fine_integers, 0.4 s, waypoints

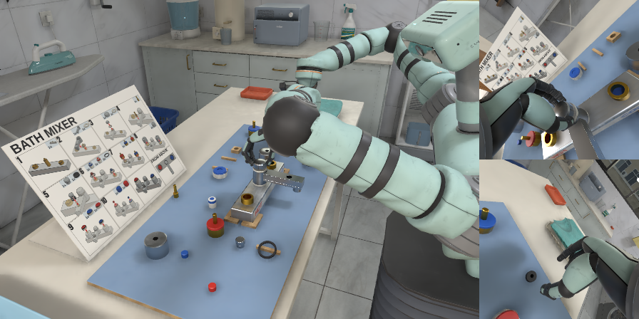R 541 -371 111, 0 0 -100, 31 -95 0, 33, tips 12 8 104, 12 70 106, 5 37 62. L 546 -4 113, 0 1 -100, -99 -13 0, 26, tips 14 -21 104, 20 -59 105, 5 -62 105. Base. Camera 264 759 587, 36 -79 -50, -92 -40 -3
54068,-37136,11078,-31017,-4922,-32,3250,1216,849,10417,1223,7045,10572,543,3673,6207,54616,-418,11343,-23557,20697,67,2640,1419,-2140,10425,2011,-5921,10529,486,-6158,10488,0,0,0

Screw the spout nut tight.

54070,-37141,11076,-31034,-4923,-25,3279,1231,877,10413,1226,7064,10572,546,3681,6129,54643,-275,11291,-17640,26006,2,1177,1452,-3896,9923,1880,-4999,10315,491,-5455,10288,6,0,1
